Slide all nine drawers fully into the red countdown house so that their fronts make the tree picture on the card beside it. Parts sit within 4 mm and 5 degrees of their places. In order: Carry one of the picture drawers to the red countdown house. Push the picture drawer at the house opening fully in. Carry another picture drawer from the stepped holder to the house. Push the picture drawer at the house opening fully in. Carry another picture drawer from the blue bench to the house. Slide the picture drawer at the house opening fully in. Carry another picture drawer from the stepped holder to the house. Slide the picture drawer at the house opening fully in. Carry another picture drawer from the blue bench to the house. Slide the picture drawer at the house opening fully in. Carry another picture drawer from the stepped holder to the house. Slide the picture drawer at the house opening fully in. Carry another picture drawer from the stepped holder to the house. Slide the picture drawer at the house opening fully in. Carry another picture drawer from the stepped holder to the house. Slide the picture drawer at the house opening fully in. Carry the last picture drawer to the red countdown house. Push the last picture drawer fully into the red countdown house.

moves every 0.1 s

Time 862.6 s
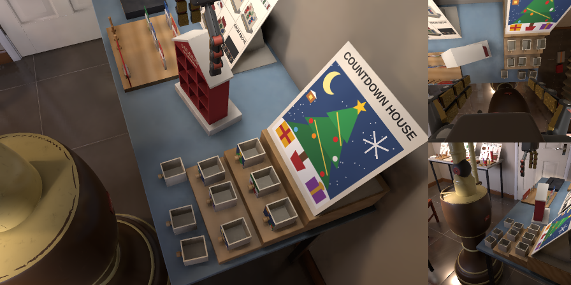C559 R496608369500600500534500406132e407503322

R499498498
B496498500
B485492500
R498498497 B470485500
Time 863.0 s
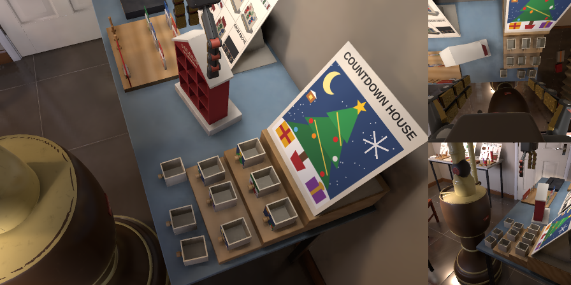C559 R493608366499600499534500406132e405503320

B459479500
B452476500
B452476500
B457479500
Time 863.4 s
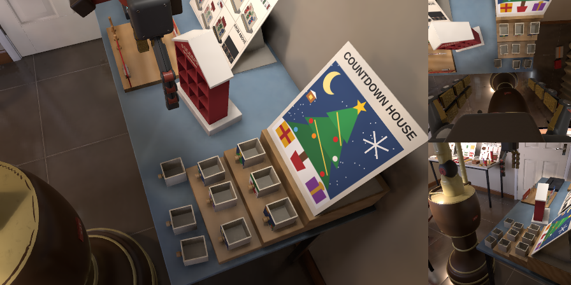C559 R476607348500600500534500406132e390503305

B468484501
B482491501
hold
hold
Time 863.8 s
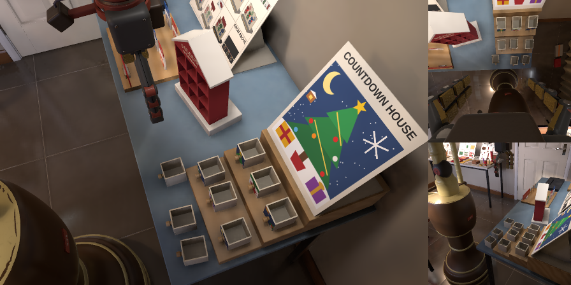C559 R472608344500600500534500406132e385503298

hold
hold
hold
hold
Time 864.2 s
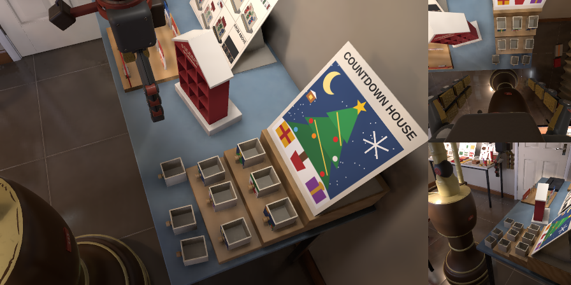C559 R472608344500600500534500406132e384503298

hold
hold
R499499499501500498460
R497500498502500496460
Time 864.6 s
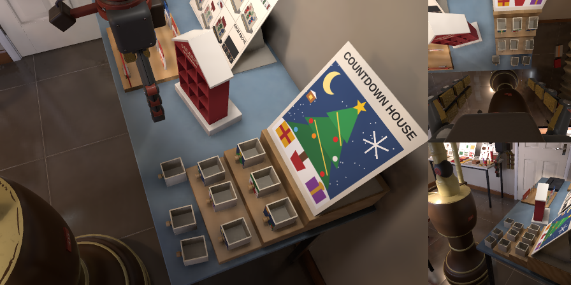C559 R473608345502600501534500406132e384503298

R492504498503500493460
R486510499504501489500
R480518501505501486500
R475523502506500484460
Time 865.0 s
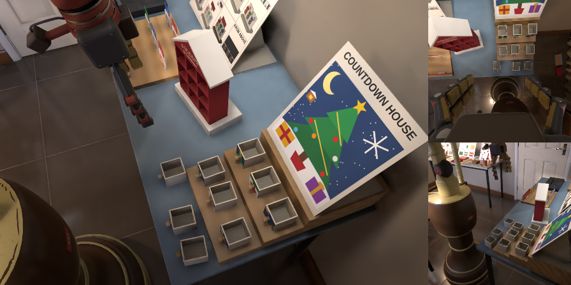C559 R466614345518598506533500406118e373503293

R476524502506500485460
R480520502505500487460
R486514502504500491460
R491508502503500495466
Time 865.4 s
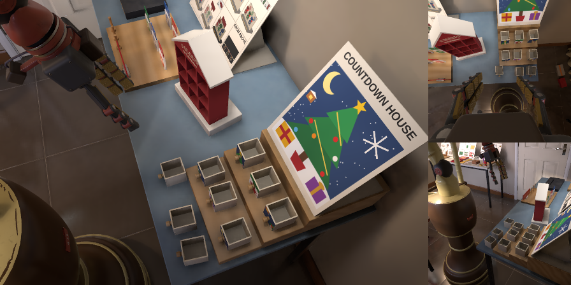C559 R459622347534593512533500405081e363504286

hold
R498500499
hold
hold
hold
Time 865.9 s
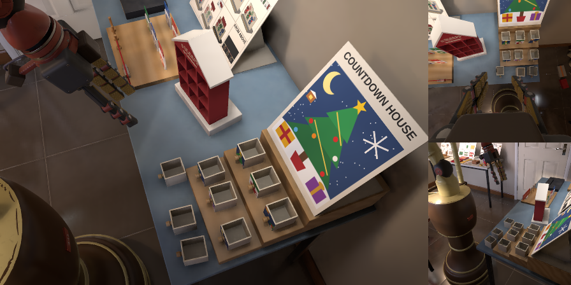C559 R458623347535593512533500405061e362504285

hold
R499498498
R499497496500500499500
hold
hold
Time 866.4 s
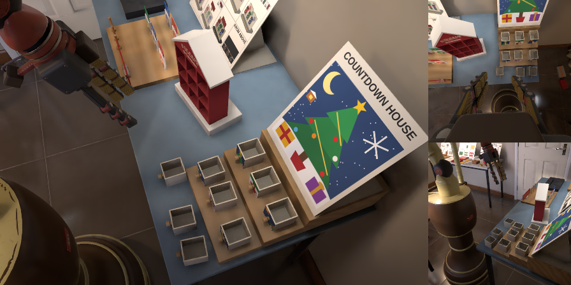C559 R458622346536593512533500405061e361504284

hold
hold
R499500499
R499503499e502505501
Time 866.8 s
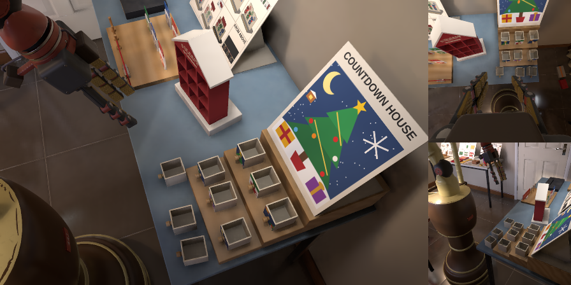C559 R458622346536593512533500405061e361504284

R499509498e501510501
R499514498e501516501
R499518498e502519501
R499522499e503520502
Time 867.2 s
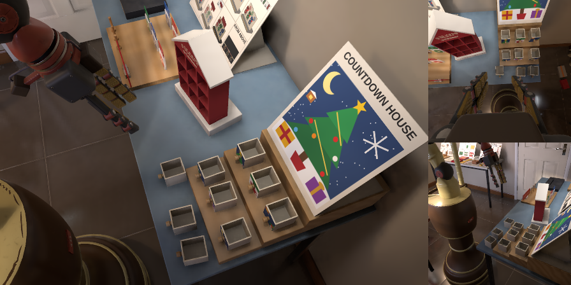C559 R458629346536593512533500405061e361510285

R499523499e504520503
R500521499e503520502
R500519498e501520501
R499518498e501520501
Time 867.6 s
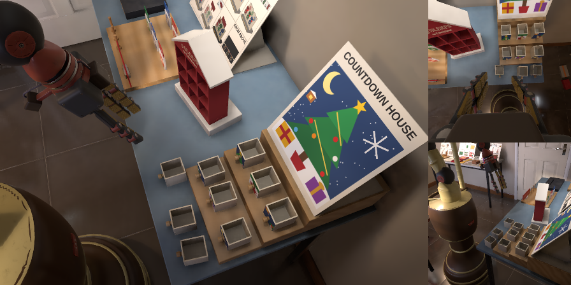C559 R458639346536593512533500405061e362519285

R499517498e501520501
R499517499e501520501
R499519499e502520501
R499519499e502520501
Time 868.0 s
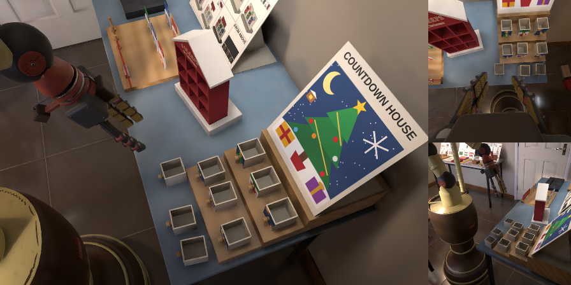C559 R458647346536593512533500405061e362527285

R500518499e501520501
R500517499e501520501
R499517498e501520501
R499517498e501519501
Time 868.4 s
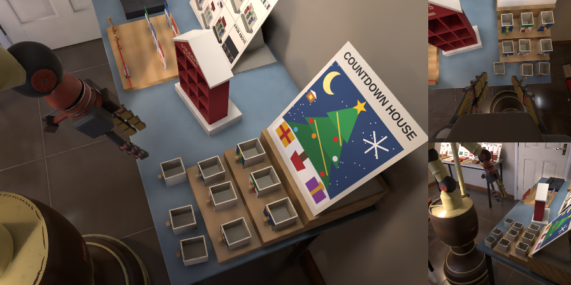C559 R458655346536593512533500405061e362535285

R499517498e501519501
R500517499e501519501
R500518499e501520501
R499518499e501520501
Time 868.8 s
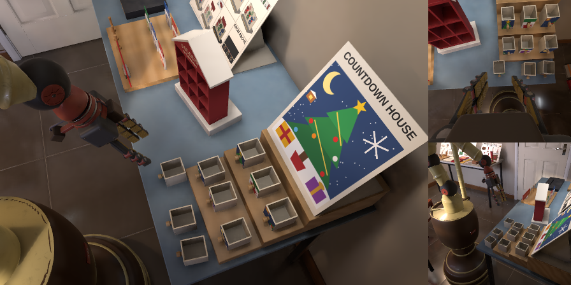C559 R458663346536593512533500405061e362543285

R499518499e501520501
R499518499e501520501
R499519499e502520501
R500518498e501519501
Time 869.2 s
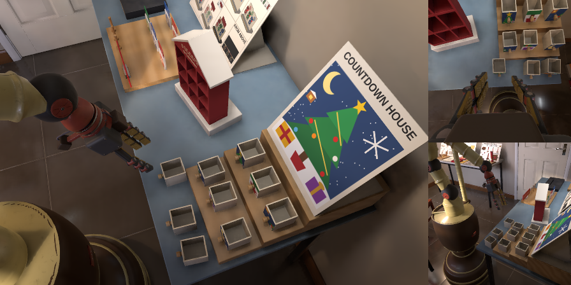C559 R458672346536593512533500405061e362552285

R500517498e501519501
R499516499e501519501
R499514499e500519500
R500509499e498517499
